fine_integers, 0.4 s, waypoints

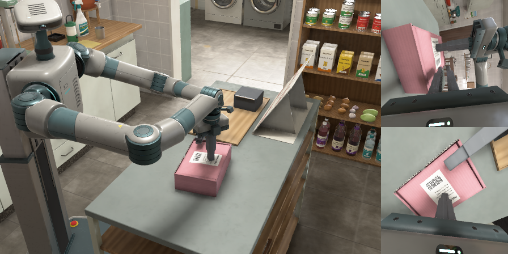R 674 -109 87, 1 0 -100, 86 52 1, 0. L 624 -24 111, -24 -95 -19, -5 -18 98, 13. Base. Camera 682 -1358 992, -6 85 -52, 100 6 -1
67372,-10858,8712,15412,27304,116,0,62438,-2411,11114,17504,-2198,-1809,1323,0,0,0

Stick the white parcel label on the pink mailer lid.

63484,-9968,10318,15446,27359,68,0,63802,2525,16235,17523,-2216,-1815,1323,4,-4,-2
